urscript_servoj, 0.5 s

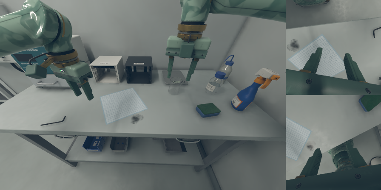R joints 135 26 -101 87 -100 119 -143, 499 -119 1133, 0 -1 -100, -29 -96 1, 56. L joints 122 51 -89 110 154 -127 87, 452 231 1075, 0 0 -100, 34 94 0, 50. Torso joints 258. Camera 185 2 1302, 76 2 -64, 3 -100 0
servoj([2.3607, 0.4469, -1.7631, 1.5185, -1.7500, 2.0797, -2.5045]) # right
rq_move(126) # right
servoj([2.1307, 0.8838, -1.5470, 1.9244, 2.6894, -2.2223, 1.5182]) # left
rq_move(139) # left
set_torso([0.258])

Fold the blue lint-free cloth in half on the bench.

servoj([2.1665, 0.2097, -1.7306, 1.3472, -1.8077, 1.9379, -2.0047]) # right
rq_move(172) # right
servoj([1.8577, 0.8102, -1.4212, 2.0412, 2.4678, -2.1484, 1.2501]) # left
rq_move(177) # left
set_torso([0.257])
